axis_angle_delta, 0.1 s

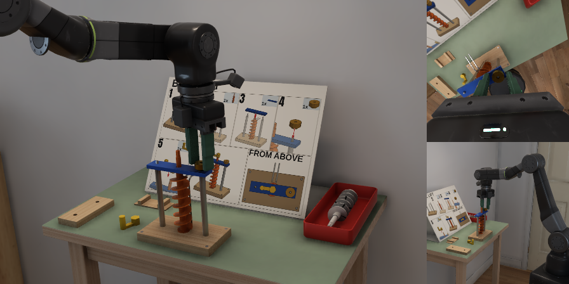R 618 -31 177, 0 0 -100, -18 -98 -1, 38. Camera -67 -748 531, 68 67 -31, 69 -72 -5

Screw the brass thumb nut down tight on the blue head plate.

position: 0.0 -0.1 0.0; rotation: 0.00 0.12 0.99 0.5
